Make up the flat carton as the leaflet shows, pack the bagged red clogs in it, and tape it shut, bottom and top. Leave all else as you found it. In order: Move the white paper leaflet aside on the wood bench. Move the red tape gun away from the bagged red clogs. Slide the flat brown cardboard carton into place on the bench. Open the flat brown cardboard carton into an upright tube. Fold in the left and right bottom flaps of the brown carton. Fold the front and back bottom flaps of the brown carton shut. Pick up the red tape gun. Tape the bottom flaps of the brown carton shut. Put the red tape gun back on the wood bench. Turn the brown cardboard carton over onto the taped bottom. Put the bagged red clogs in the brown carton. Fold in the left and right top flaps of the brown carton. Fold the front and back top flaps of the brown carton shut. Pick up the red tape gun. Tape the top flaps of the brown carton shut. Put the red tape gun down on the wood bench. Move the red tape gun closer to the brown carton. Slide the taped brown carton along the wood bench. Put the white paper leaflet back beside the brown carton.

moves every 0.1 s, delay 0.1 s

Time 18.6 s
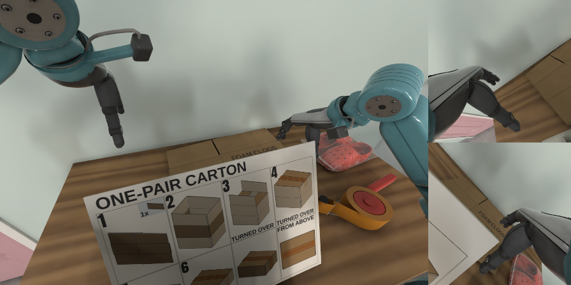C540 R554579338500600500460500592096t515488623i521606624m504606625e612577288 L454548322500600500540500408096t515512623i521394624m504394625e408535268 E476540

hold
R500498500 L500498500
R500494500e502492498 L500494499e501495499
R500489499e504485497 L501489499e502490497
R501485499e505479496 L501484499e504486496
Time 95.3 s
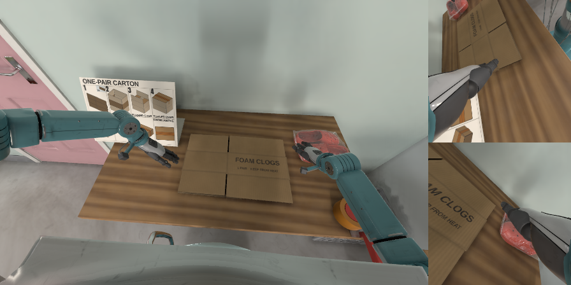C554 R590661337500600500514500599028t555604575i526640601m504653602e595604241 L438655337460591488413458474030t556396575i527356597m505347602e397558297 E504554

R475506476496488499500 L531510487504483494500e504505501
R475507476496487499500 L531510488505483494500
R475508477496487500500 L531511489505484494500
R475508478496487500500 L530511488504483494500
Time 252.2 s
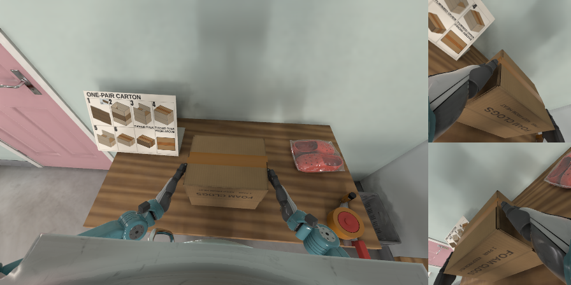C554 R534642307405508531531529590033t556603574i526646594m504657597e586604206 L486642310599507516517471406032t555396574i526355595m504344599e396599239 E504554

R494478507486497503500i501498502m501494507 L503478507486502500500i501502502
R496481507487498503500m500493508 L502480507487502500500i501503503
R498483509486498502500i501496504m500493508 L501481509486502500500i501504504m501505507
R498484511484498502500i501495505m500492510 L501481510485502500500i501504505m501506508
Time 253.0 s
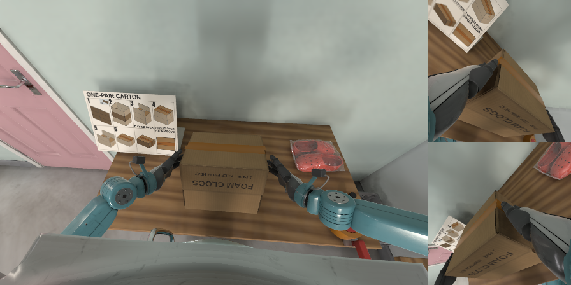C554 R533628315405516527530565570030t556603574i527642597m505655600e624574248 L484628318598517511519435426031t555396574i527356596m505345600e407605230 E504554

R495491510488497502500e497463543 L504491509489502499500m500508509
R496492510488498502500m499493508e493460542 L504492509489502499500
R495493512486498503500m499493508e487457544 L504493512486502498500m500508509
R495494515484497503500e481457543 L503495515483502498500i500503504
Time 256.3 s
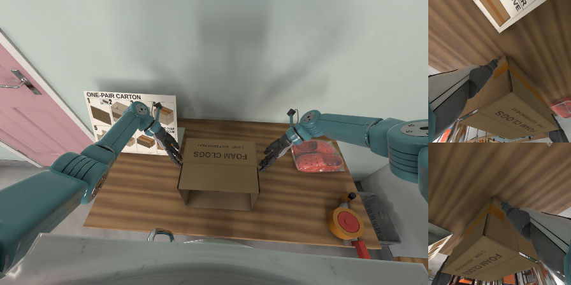C554 R540644345402522502521595475029t556604574i527641600m505654602e592565292 L475644350597522486524405522028t555396574i527360601m504347602e426590292 E504554

R501499483520500499500m499500500e539496476 L496499483519500499500
R498499484520500499500e530497478 L498498483520500498500
R498500485520500499500 L499500484519500497500
R499502485519500498500 L499501485519500497500
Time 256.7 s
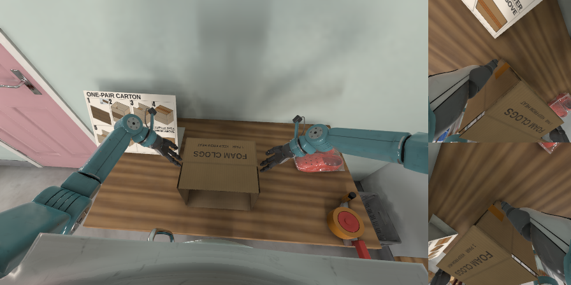C554 R540644338403522508523597502029t556604574i527641600m504654602e606563284 L473644344597523493523403494028t555396574i526360601m504347602e417599276 E504554

R499504483519500498500 L499503484519500498500
R499504484519500499500 L499503484520500498500
R500505484519501499500 L499505484520500498500
R499506485519501499500 L499506485519499498500
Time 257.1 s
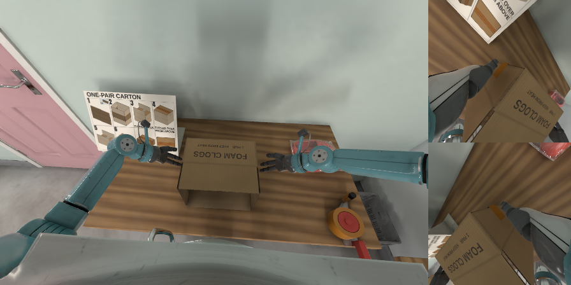C554 R540645332404522515525592530029t556604574i527641600m504654602e614564277 L473645337598522499520408466028t555396574i526360601m504347602e412605260 E504554

R499506486520500499500 L499507486519499498500
R498507486520500499500 L498508487519500498500
R499509487519500499500 L498510486519500498500
R499510488519500499500e500533465 L499511487519500498500
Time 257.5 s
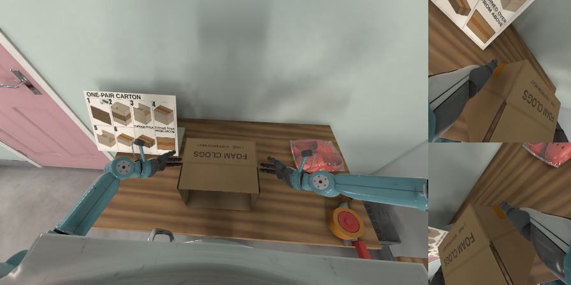C554 R539648326404519521527579555029t556604574i527641600m504654602e617570268 L472648331598519505518421441028t555396574i526360601m504347602e411607246 E504554

R500512489519501499500e497531468 L499511488519500498500
R500512489519501499500e493525477 L499511489519500498500
R498512490520500499500 L499513490520499499500
R498513491520500499500 L499513491520499499500
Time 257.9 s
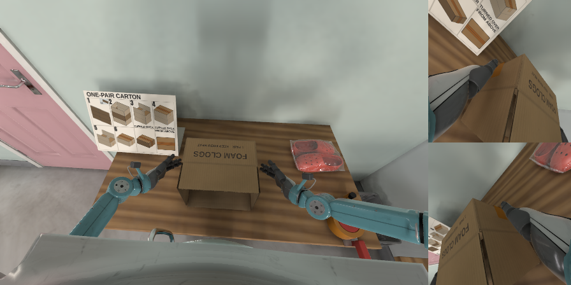C554 R539653322404514526529560575029t556604574i527641600m504654602e615582256 L472652327599514510516440422028t555396574i526360601m504347602e413608236 E504554

R499514492519500499500 L500514492520500499500
R500515493519500499500 L501514493519501498500
R499515494519501499500 L501515494519501498500e526506506
R499515495519501498500 L500515495520500499500e523505513
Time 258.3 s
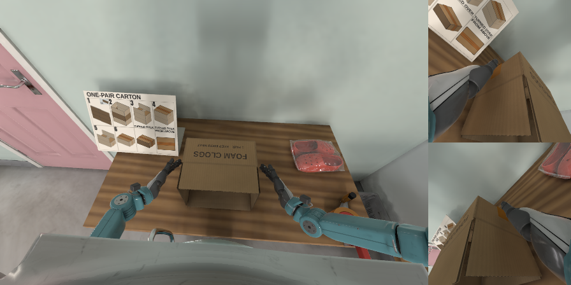C554 R539658319404508528529535589029t556604574i527641600m504654602e609590254 L472658324599508513515464408028t555396574i526359601m504347602e424611232 E504554

R499516496519500498500 L499516496520500499500
R497515497518500499500 L502514497519500499500
R489509499511500500500 L512509498512500500500
R481504501 L521504498
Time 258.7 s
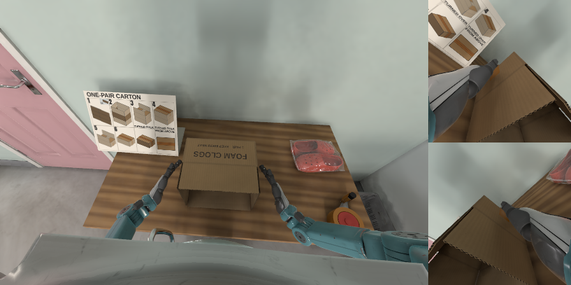C554 R538664317405502530530510595029t556604574i527641600m504654602e595600254 L472664322599502515515490402028t555396574i526359601m504347602e433613240 E504554

R478501502 L523501497
R480500501 L519500497
R488500501 L511501499
R493498500m501500499 L506499499
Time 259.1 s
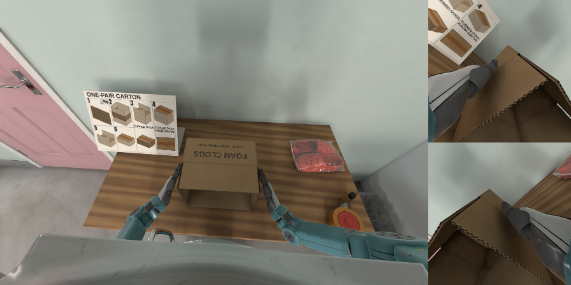C554 R530665318405502531531509595031t556604574i527643597m504656600e590603254 L480664321599502516516492402030t555396574i527357598m505346600e439613241 E504554

R496490499500499500500m501499501 L504490499i500499498
R497482500m501498502 L504482498m500502503
R498484500501498500500i501500499m501496504 L504485498i501499498
Ri501500499m500495505 Li501500499m500503504
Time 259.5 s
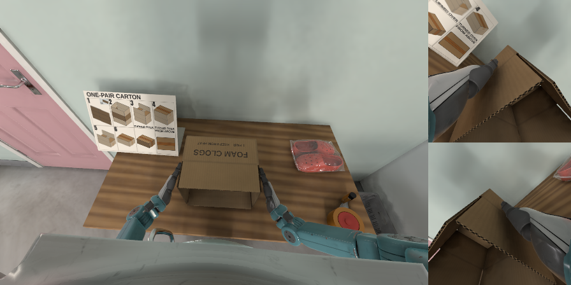C554 R530660318405502532532509594032t556604574i526644596m504656598e593601253 L481660321599502517517491402031t555396574i526356597m504345600e439613236 E504554

Ri501500498 Li501500499m500503503
Ri501500498m501494507 Li502500498m500504504
Ri501500498m501495506 Li502501499m500503504
Ri501500498m501495507 Li502500498m500504505
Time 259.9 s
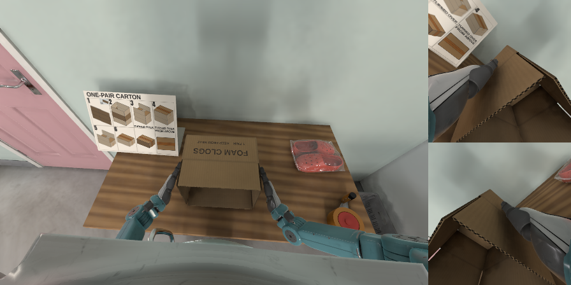C554 R530660318405502532532508594031t556604574i527644597m504655599e595601253 L481659321599502517517491402031t555396574i526356597m504345600e439613235 E504554

R496497500498498500500i501501497m501496506 L502497500498502500500i501500498
R495490499491498501500i501502496m501495506e517489503 L501490500492503500500i502499496m500505505e482499488
R495483499485498502500i501502495 L501484499486503501500e471497482
R496480499483498502500i501503494m500494507 L501481498483502501500i502497494e464494483
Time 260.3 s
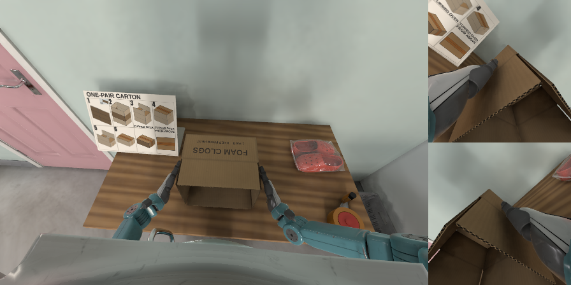C554 R529657318405504532533517593031t556604574i527644597m505655600e598599252 L480657321599504516516484403031t555396574i527355595m504345600e436613232 E504554

R496480500483498502500i501504493 L501481499482502501500i500499497m501505506
R495481501483497502500i500503495m501493507 L501482500482502500500i499502503
R494482502483497502500i500502498m501495506 L501482501482502500500i499502504m501506507
R494483502482498502500i500501499m501495506 L501483502483502500500i499502504m501507508
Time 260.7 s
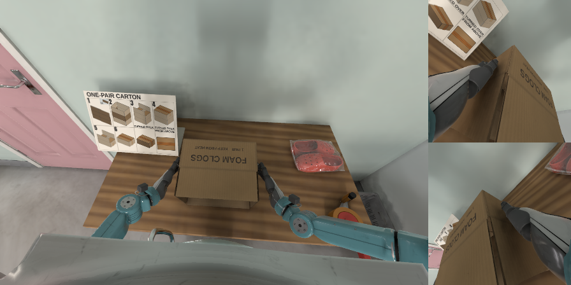C554 R529650318405510530532540586031t556604574i527645595m504655601e608592251 L479650321598510514517459410032t555396574i528355593m504344599e419610228 E504554

R493484502482498502500m501493507 L501484502483502500500
R493484503483497503500i500499501m501494507 L501486503482501500500i499501502m501507508
R493486503483497503500 L502488504482501500500i500501502m501508508
R493489504483497503500m501491509 L502491505482501500500
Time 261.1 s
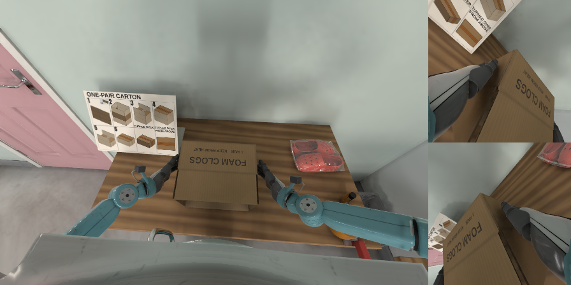C554 R528645319405515527530562572032t556604574i527645595m504656599e614585254 L479645323598515511518438424031t555396574i527356596m504345600e404604235 E504554

R494492506482498503500i500498502m501491510 L501492505482502500500m501508508
R494494507482498503500m500490510e496469538 L501494506482502500500i500501501
R494495507482497503500m500490510e492468539 L502497507482501500500m500508508
R494498508482497503500m500489511e488471536 L502500507482501500500
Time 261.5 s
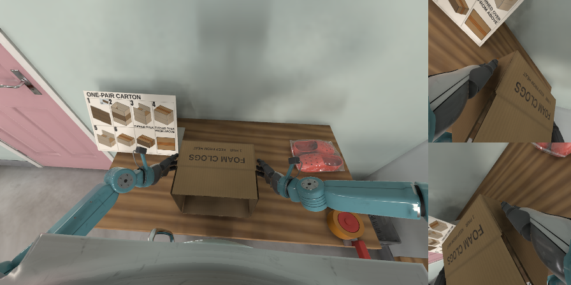C554 R527643322405520523529579554031t556604574i527644596m505655600e615573268 L478643325598520507520421442030t555396574i527356597m505346601e404604240 E504554

R494500508482498504500e484473534 L503502507482502499500m500508509
R494502509482498504500e481476531 L503504508482502499500m500509509
R494505509482498503500m501489511 L503506508482502499500
R494508509482498503500m499489511 L503509508482501499500m499508508
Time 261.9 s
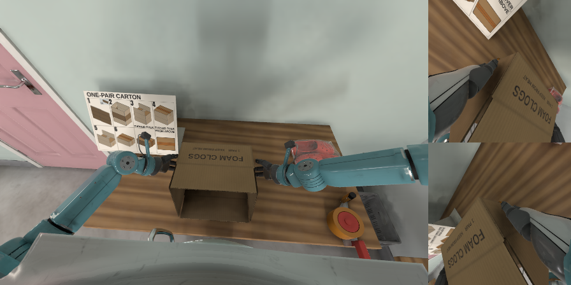C554 R527644325404523517527591532030t556604574i527643597m505653601e609560283 L477644329597524502523409464029t555396574i527357597m505347602e405604251 E504554

R493510510482498504500m500489511 L503510510482501498500
R493511510482498505500m499489511 L503511510481501498500
R492513509482499505500 L503514509481501499500m499506507
R491515508481499505500m497490510 L503516509481501499500i500500499m498506507
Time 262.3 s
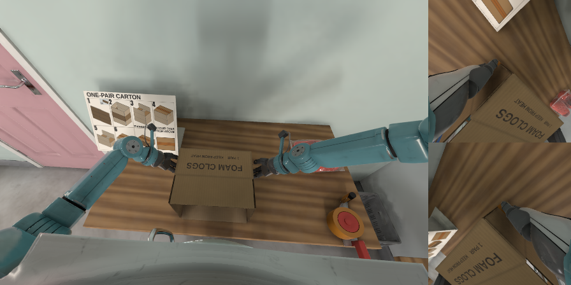C554 R526649330404526510526596508029t556604574i527643597m507652603e600556292 L476649333597525495524404489029t555396574i527357597m506348603e409603263 E504554

R491516506483499505500m496491509e484526500 L504516508484500498500
R491514502490500505500m496492509 L504513504490500498500m498506507
R495510498496500505500m496492508 L502509500
R502505496m497493507e508517488 L494505499m498506507
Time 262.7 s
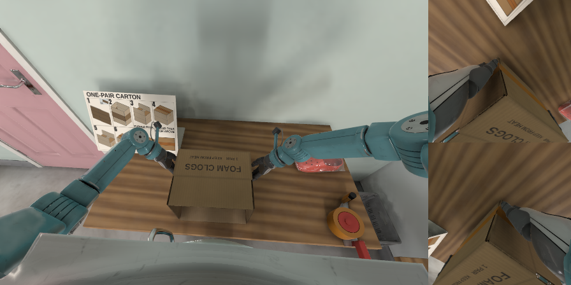C554 R526655332404527506526596491029t556604574i527643597m505652604e593561294 L476654335596525490526404506029t555396574i527357596m505347602e415601273 E504554

R510502496m497493507e515515485 L486503500i500500501
R517501497e517511485 L481502501m499504504
R519500499m499499501e515507487 L482500502m500501500
R512500499m501505495 L489500501m501496495
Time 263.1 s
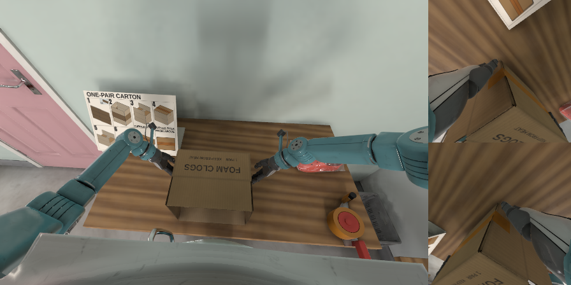C554 R531656331403523505523597490026t556604574i527643597m502645611e597566290 L470655336597524490524403507026t555396574i527357597m503353609e414600273 E504554

Rm502507493 Lm501494493
Rm502507493 L499500500i500500499
hold
R502494499501500500500 L498494500501500500500
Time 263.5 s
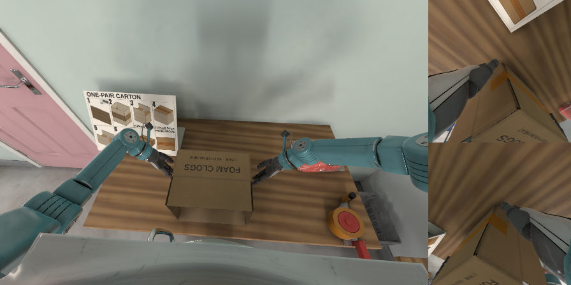C554 R533655331403522505522597490029t556604574i527643597m504653603e599567288 L468655336597523490524403507029t555396574i527357597m504347603e413599273 E504554

R506477497503500500500e520485493 L493478498503500499500i500499500
R510461496505500500500m500500499e531476486 L488461497505500499500
R512453495506500500500e533472483 L488453495507500499500
R511453495507500500500e529469484 L490452494507500499500
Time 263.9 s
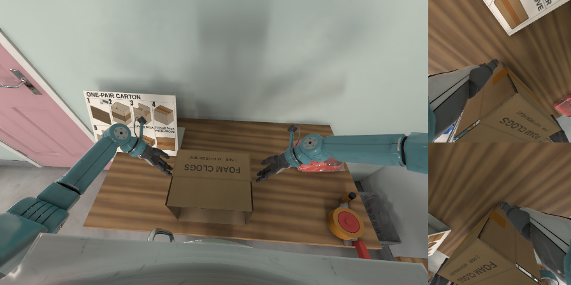C554 R536644330403522507522597495030t556604574i527643597m504653602e606561285 L465644335597523492523403501030t555396574i527356596m504347602e407599269 E504554

R508454494507500500500 L493453494507500499500
R505454493507499500500 L494452495507501499500
R502453492507499500500e519471483 L494452494507501499500
R501453492507500500500e518477480 L494453494507500499500
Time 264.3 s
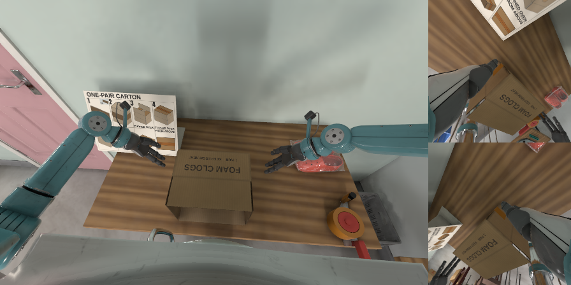C554 R539624327403523509523597506030t556604574i527643597m504653601e617547279 L462623333597523494523403491030t555396574i527356597m504347602e397595264 E504554

R502453493507500500500e518479477 L496452493507500499500
R503459494506499500500e515487478 L497458494506501499500
R501476496504499500500e509495486 L499476497
R500493499e503501495 L500492500501500499500
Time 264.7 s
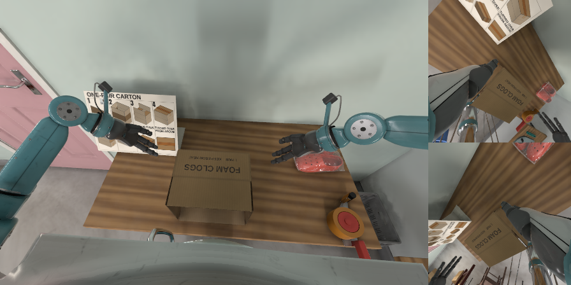C554 R540606325403522511524596515030t556604574i527643597m504653601e624538270 L460605330597523496522404481030t555396574i527356597m504347602e391590263 E504554

hold
hold
R499512491507500499500e503509494 L500512490507500499500
R497523483514500498500e505513491 L501522480514500499500
